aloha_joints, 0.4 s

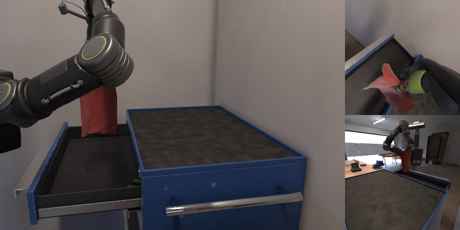R joints 143 64 85 110 -55 -100 9, 339 -128 346, -20 -21 -96, 68 67 -29, 0, tips 16 42 113, 25 57 111, 6 58 115, -11 51 111, -28 53 98. Torso joints 763. Camera -303 -831 428, 81 53 -25, 54 -84 0
[2.494, 1.122, 1.477, 1.914, -0.957, -1.754, 0.154, 0.00, 0.016, 0.042, 0.113, 0.025, 0.057, 0.111, 0.006, 0.058, 0.115, -0.011, 0.051, 0.111, -0.028, 0.053, 0.098, 0.763]

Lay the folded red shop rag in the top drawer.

[2.454, 1.217, 1.404, 2.173, -1.002, -1.640, 0.252, 0.00, 0.018, 0.055, 0.109, 0.025, 0.051, 0.110, 0.006, 0.054, 0.113, -0.011, 0.051, 0.111, -0.028, 0.053, 0.099, 0.763]
